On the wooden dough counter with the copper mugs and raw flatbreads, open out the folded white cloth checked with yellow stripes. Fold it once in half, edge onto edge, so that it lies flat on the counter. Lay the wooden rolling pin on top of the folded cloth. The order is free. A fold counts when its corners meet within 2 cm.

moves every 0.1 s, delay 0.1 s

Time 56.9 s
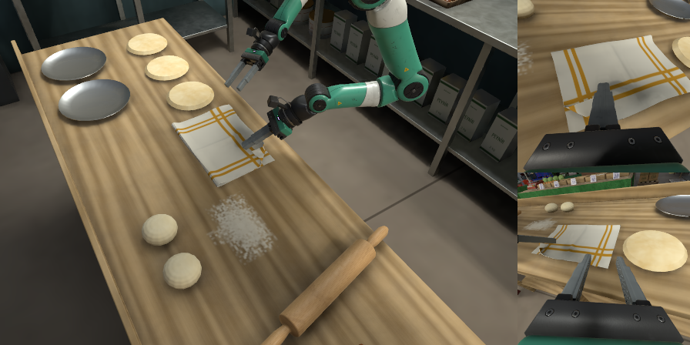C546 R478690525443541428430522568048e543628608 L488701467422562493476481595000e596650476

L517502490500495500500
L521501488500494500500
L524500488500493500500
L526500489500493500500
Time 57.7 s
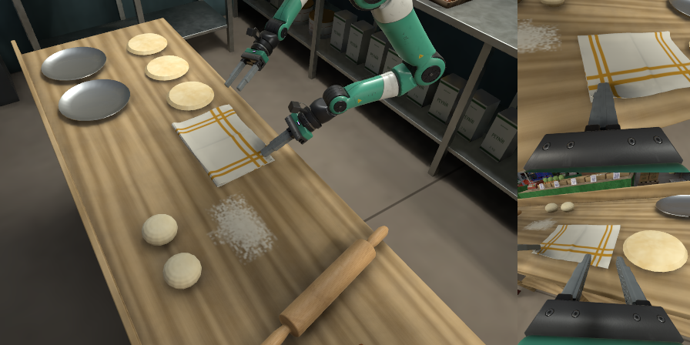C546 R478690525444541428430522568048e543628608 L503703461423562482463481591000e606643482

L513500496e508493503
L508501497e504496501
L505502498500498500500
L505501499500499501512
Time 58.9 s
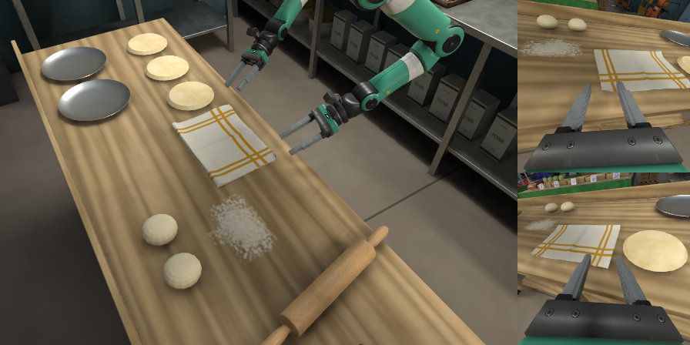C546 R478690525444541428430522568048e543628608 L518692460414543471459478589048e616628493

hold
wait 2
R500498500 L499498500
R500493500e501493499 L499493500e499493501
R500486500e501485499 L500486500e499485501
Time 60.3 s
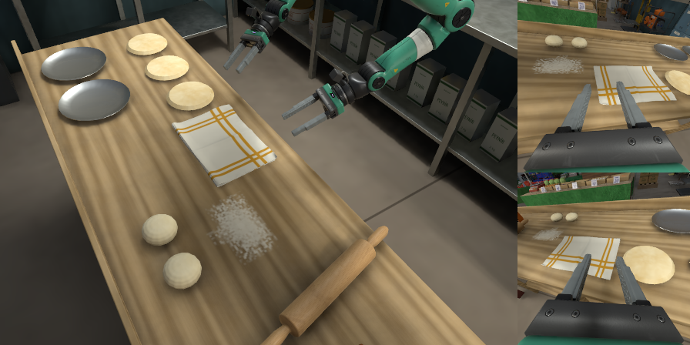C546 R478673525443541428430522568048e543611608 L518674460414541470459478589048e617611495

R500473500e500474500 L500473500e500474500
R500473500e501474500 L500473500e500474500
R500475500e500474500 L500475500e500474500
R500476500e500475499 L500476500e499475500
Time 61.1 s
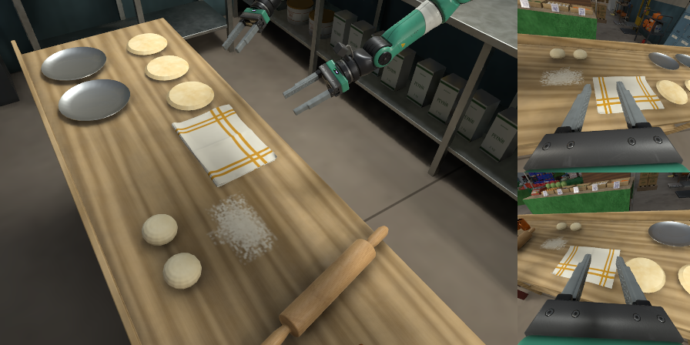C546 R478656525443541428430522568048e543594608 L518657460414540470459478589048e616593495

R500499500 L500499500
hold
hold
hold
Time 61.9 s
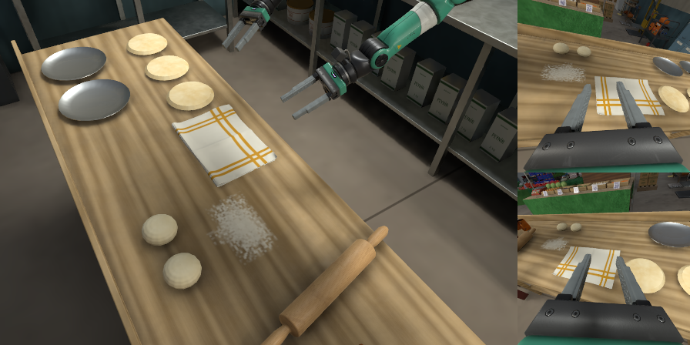C546 R478655525443541428430522568048e543593608 L516661457416542465451469581048e614595496

L486542456531465507500
L486543449534461510500e445539512
L488541444535459512500
L490538441535459514500
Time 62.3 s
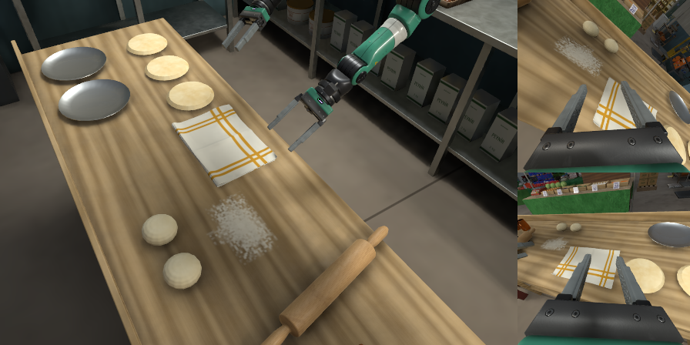C546 R478655526443541428430522568048e543593608 L511675442430551451430440538073e598607502

L494535435535457517500
L497532428536454521500
L503526421537452524500
L509520416536451526500
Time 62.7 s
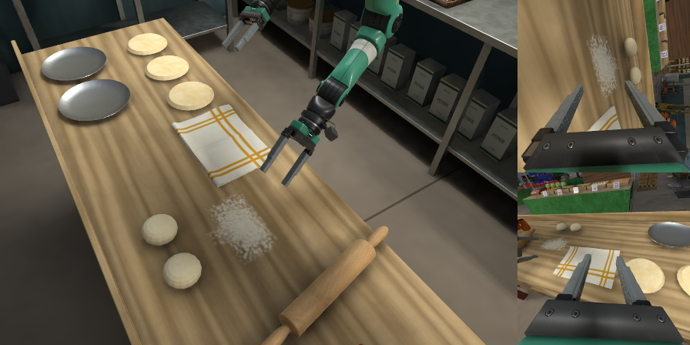C546 R478655526443541428430522568048e543593608 L508688419445561442443423472080e577619499

L518511415534452528500
L525504415532453528500
L532497419529456528500
L536491423526459528500
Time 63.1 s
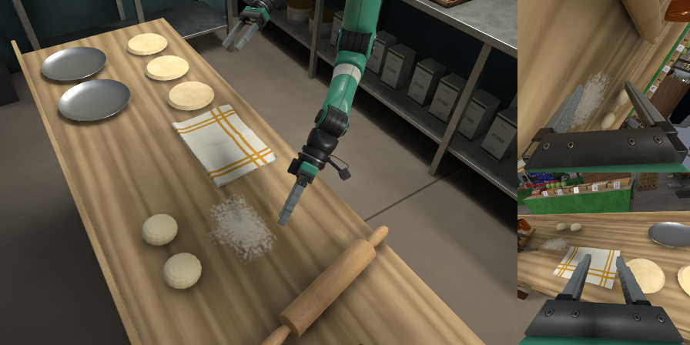C546 R478655526444541428430522568048e543593608 L513691390456569442500435424080e559626482

L540485432522462526500
L542482440520466524500
L540481450516471521500
L537481459513476518500
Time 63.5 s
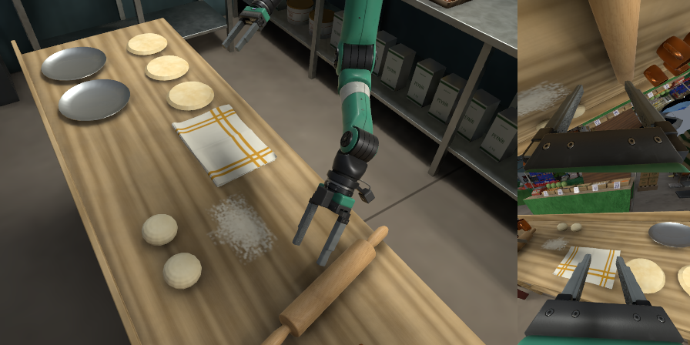C546 R478655525444541428430522568048e543593608 L526687366460571443552466421080e555626462

L526486473509484512500
L514492486
hold
L501500499500499500500
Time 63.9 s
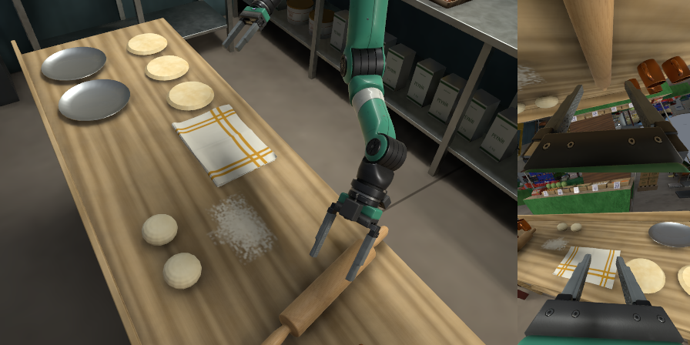C546 R478655525444541428430522568048e543593608 L535682357460572443569482430080e557624451

L500500500
hold
hold
L500504500501500500500
L502510499504500499500
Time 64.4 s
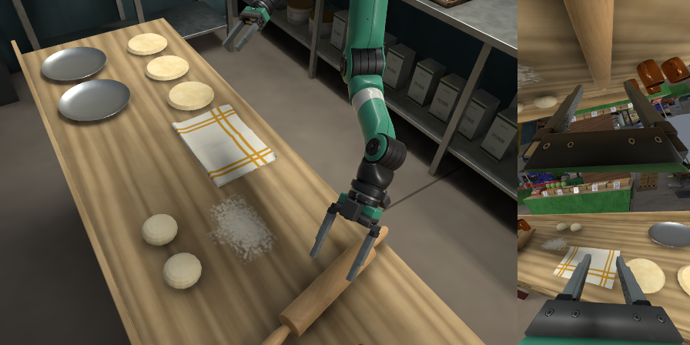C546 R478655525443541428430522568048e543593608 L535682357460571442570482430080e557624451

L503517498507499499500
L503522498510499498500
L502525499512499498500
L501526500514500498500
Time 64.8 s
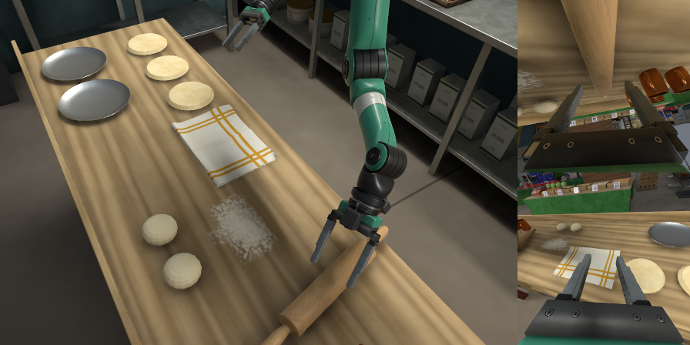C546 R478655525444541428430522568048e543593608 L536688356462577449570487430080e557622447

L501526500515500498500
L501526501515500498500
L501523501511500498500
L500518501
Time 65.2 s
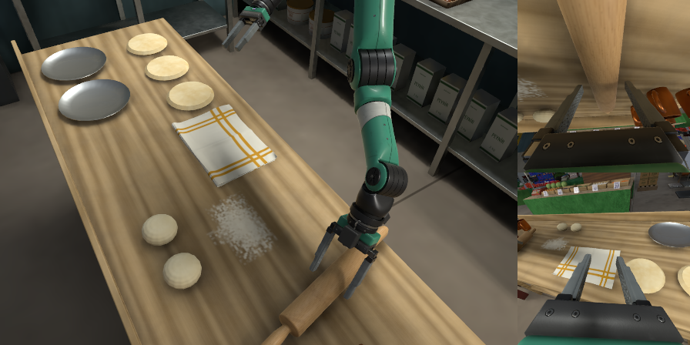C546 R478655525444541428430522568048e543593608 L536697356463585462570498428080e557616434

L500511501
hold
hold
L500500500500500500479
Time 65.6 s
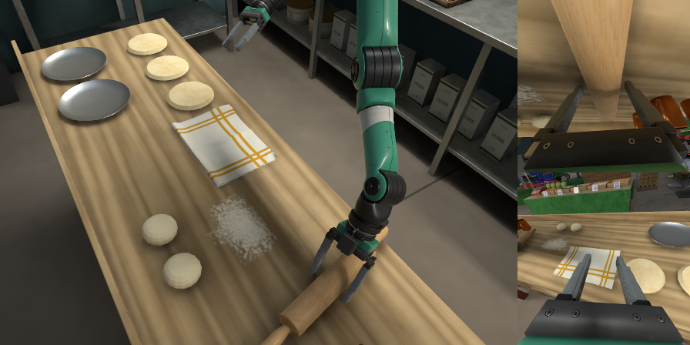C546 R478655525443541428430522568048e543593608 L536701356464587465570500428080e557611427

L500500500
hold
hold
hold
hold
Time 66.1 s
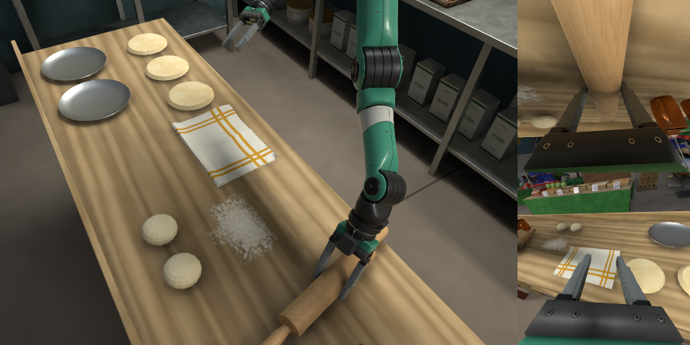C546 R478655525443541428430522568048e543593608 L536701356464587465570500428059e557611427

L500500500500500500462
hold
L500500500500500500490
L500500500500500500490
L500500500500500500490
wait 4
L499494501
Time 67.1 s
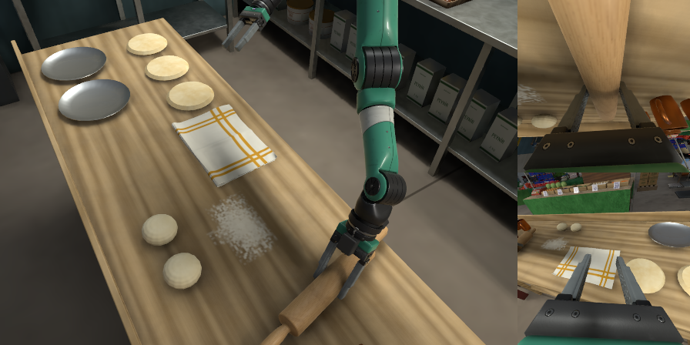C546 R478655525443541428430522568048e543593608 L536701356464587465570500428055e557611427

L498488502499500500500
L497478504493500501500
L496470505485500502500
L495469509483500503500
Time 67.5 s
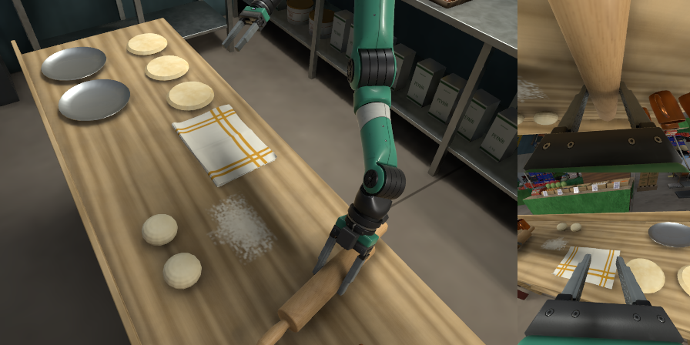C546 R478655525443541428430522568048e543593608 L535697357464585462570497428055e557615433

L493473511485500503500
L490481514490502503500
L486489520493504502500
L481495532494508501500
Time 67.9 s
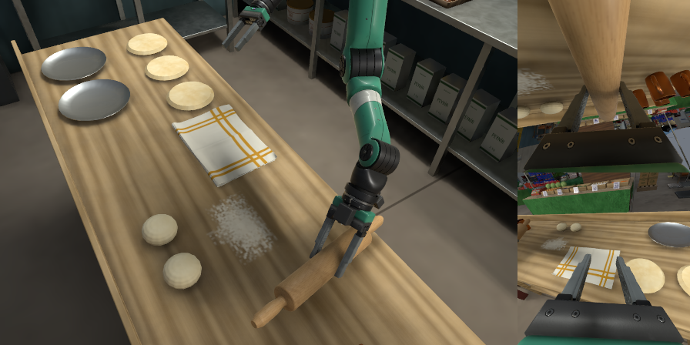C546 R478655526443541428430522568048e543593608 L533688362461577449569488429055e556623450

L475497541493511500500
L469497552492515501500
L464497560492518501500
L460497568494521501500
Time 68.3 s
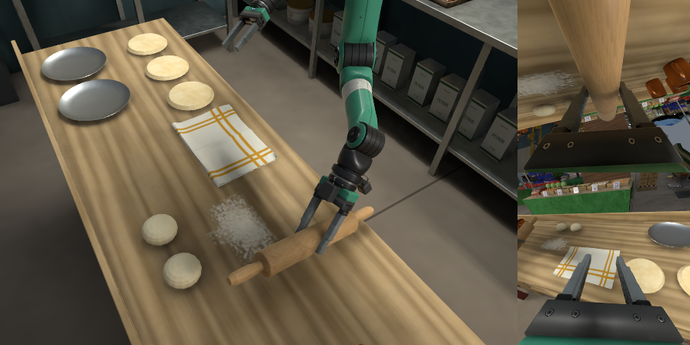C546 R478655526443541428430522568048e543593608 L524687377453572449559482421055e556626465

L457498574496523500500
L454498579498525500500
L453498583499527499500
L452498585501528498500
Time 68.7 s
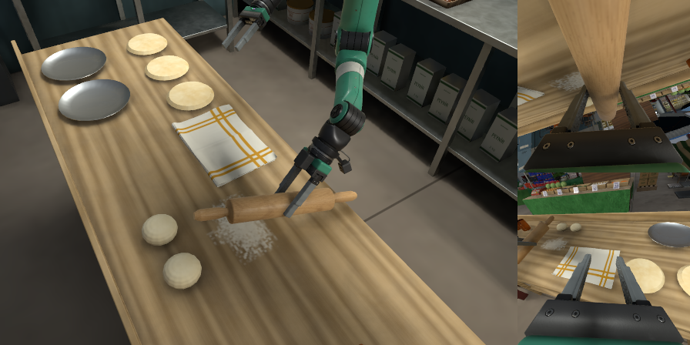C546 R478655526443541428430522568048e543593608 L509687403441570460535477409055e557626483

L453498585503528497500
L454499583505527496500
L456499581505526495500
L459499576504524495500
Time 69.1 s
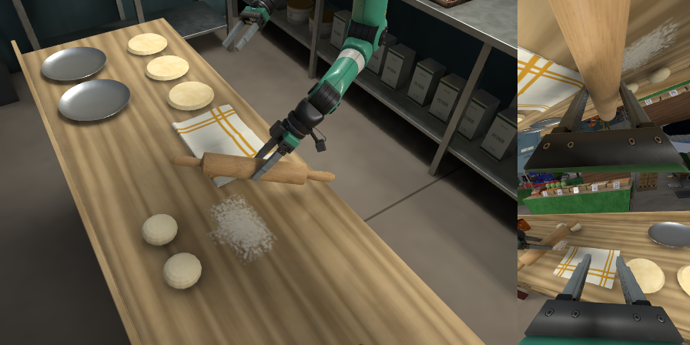C546 R478655526443541428430522568048e543593608 L493687432436575483503479402055e567624490

L462499571502522495500
L465498563501519497500
L469498555501517499500
L475498544501512500500
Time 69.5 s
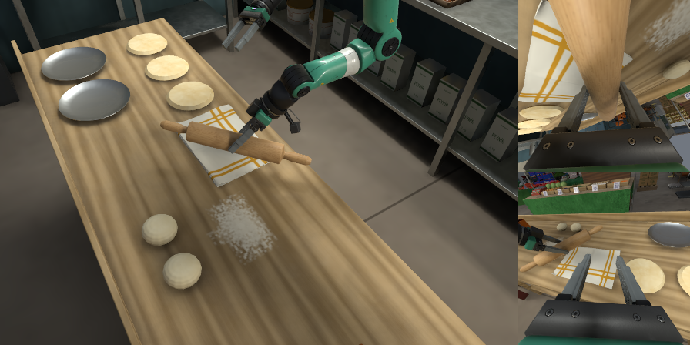C546 R478655526443541428430522568048e543593608 L480687456438579500477482404055e573625482

L481499534501508499500
L487502524501504498500
L490505517501502497500
L493510512501501496500
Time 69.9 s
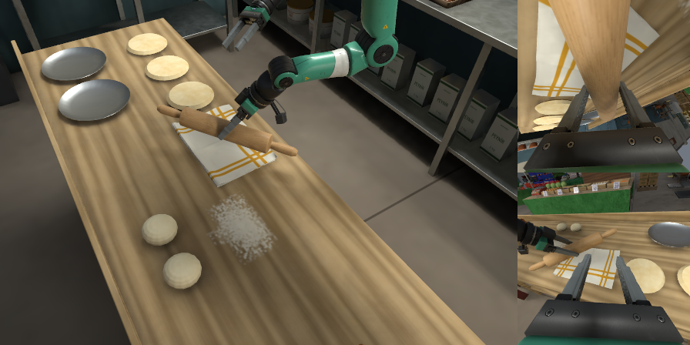C546 R478655526443541428430522568048e543593608 L474687468440580507468483407055e570626476

L494514510501501495500
L495519509501501494500
L495520509500500493500
L496520508500500494500
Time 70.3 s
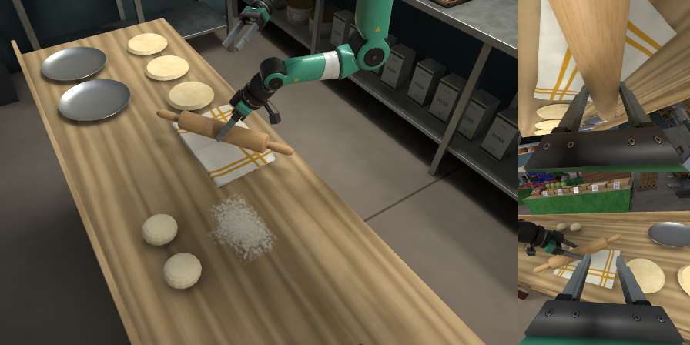C546 R478655526443541428430522568048e543593608 L472693472446584508466486407055e565626474

L497518506500500496500
L498515504
L499510503
hold
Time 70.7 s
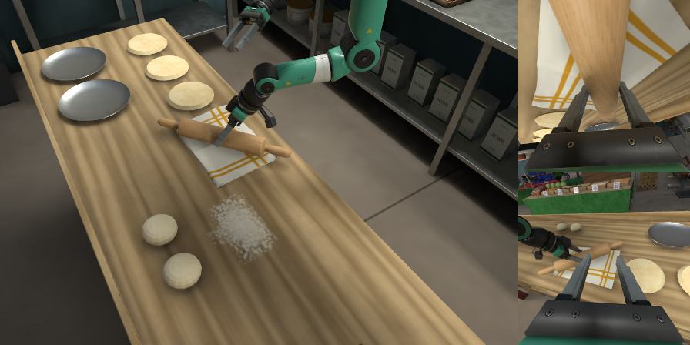C546 R478655526443541428430522568048e543593608 L471700474450586508465488407055e560627474

L500501500
hold
hold
hold
hold
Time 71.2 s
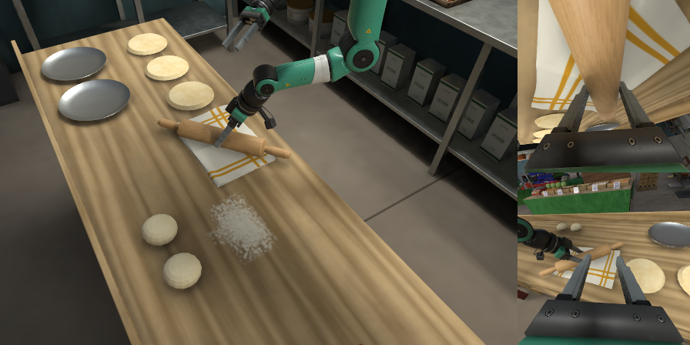C546 R478655526443541428430522568048e543593608 L471701474449586508465488407055e559627473

L501499500500500500507
hold
L500501500500500500519
hold
hold
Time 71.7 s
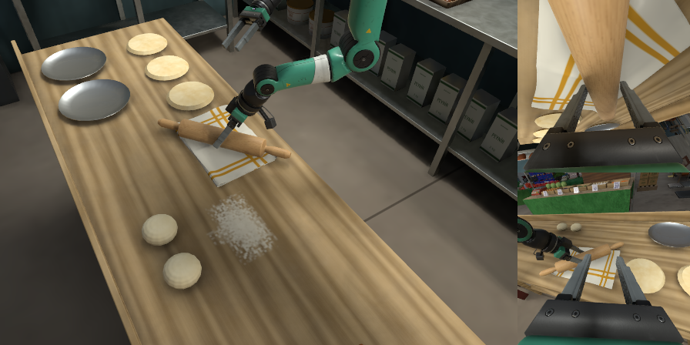C546 R478655525443541428430522568048e543593608 L471700474449586508465488407069e559627473

hold
L500499500
L500496500
L500492500500500500504
L500485500500500502500
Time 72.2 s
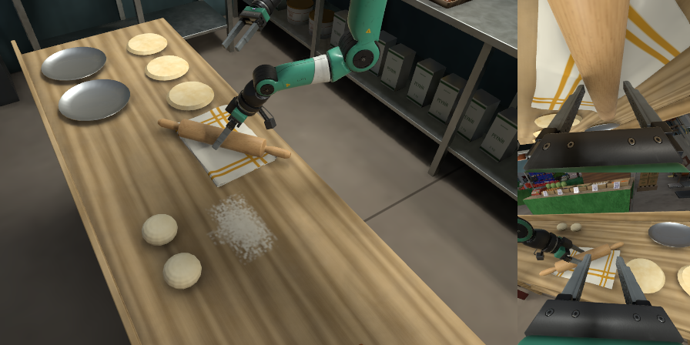C546 R478655525443541428430522568048e543593608 L471700474449586508465488407074e559627473

L500479500500500504506
L500473500500500506500
L499470500500500507500
L499468500500500508500
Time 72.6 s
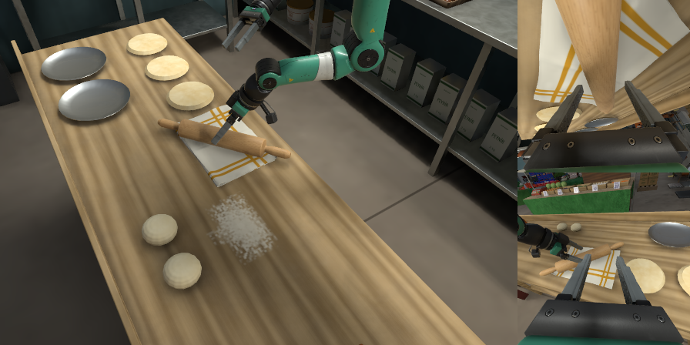C546 R478655525444541428430522568048e543593608 L471694474446584508466487407080e563627474

L500468499500500509500
L503468498500500510500
L507467496500500511500
L513466494499500510500
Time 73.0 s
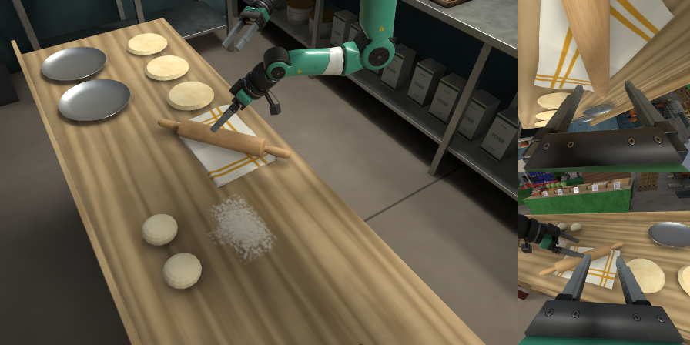C546 R478655525444541428430522568048e543593608 L471683474438578508467483407080e569626474

L518466492499500509500
L518471492499500507500
L514478493499500505500
L508487496
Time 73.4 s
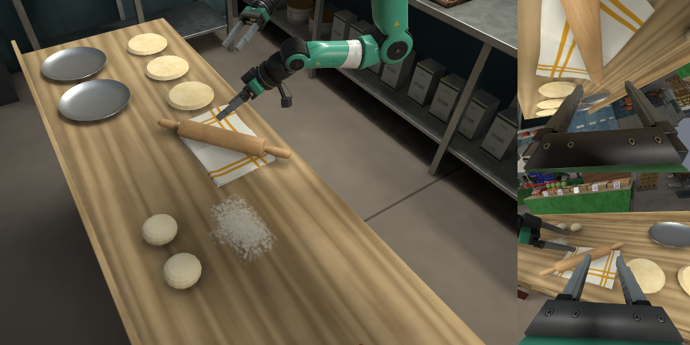C546 R478655525444541428430522568048e543593608 L476671472430571507469479407080e580623477

hold
L501499499500500501500
hold
hold
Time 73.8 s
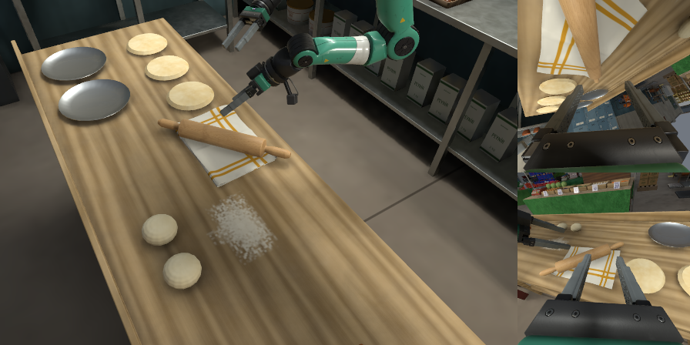C546 R478655525444541428430522568048e543593608 L478668470428569507470478407080e582622479

L500500500
hold
hold
hold
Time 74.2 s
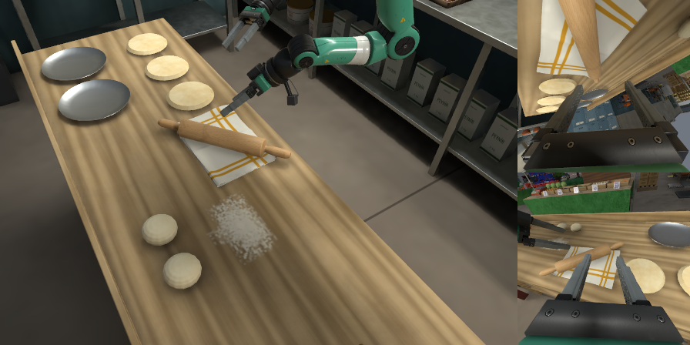C546 R478655525443541428430522568048e543593608 L479668470428569507470478407080e582622479

hold
hold
hold
hold
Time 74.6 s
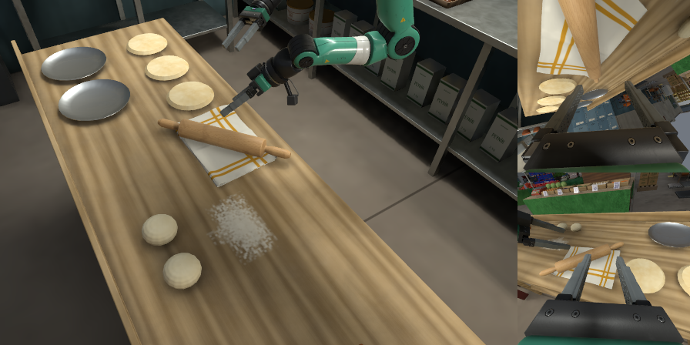C546 R478655525443541428430522568048e543593608 L479668470428569507470478407080e582622479

done
